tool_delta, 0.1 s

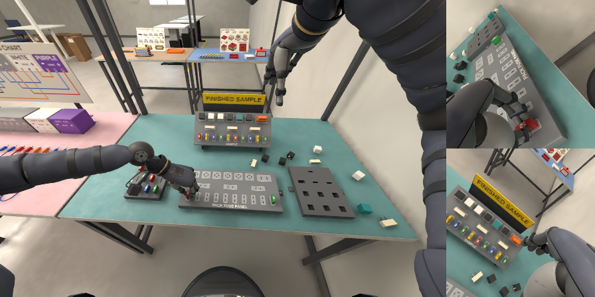R 124 155 363, 0 100 0, 0 0 100, 96, tips 15 -12 123, 21 106 124, 4 106 125, -13 107 122, -28 104 102. L -131 508 274, 3 100 1, -100 3 7, 3, tips 15 -38 124, 23 -56 124, 8 -56 125, -10 -43 56, -22 -42 51. Base. Head 0 45. Camera 555, 0 71 71, 100 0 0

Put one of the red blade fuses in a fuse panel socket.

R500502501500500500500t500500500 L500501511500501500497t503472487i497513494m497514493r500500500l500500500 B500500500
